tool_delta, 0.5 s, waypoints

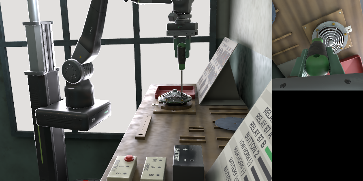R 174 143 1181, -1 100 0, -89 -1 45, 31. Base. Camera 378, -1 23 97, 100 4 0

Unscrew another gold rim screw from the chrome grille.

R501503498501500624490 B500500500
